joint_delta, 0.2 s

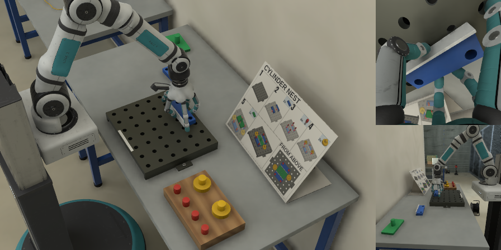R joints 13 20 121 1 36 -10, 509 -100 70, 5 0 -100, 100 -6 5, 48, tips 0 -33 146, 94 -30 143, 17 27 146, -17 27 146, -90 -29 145. Torso joints 673. Base. Camera -206 -1251 1372, 38 59 -71, 84 -54 0

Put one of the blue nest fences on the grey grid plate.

R512470547496486491486t500526487i498500501m492479489r507479490l501500500 B500500500
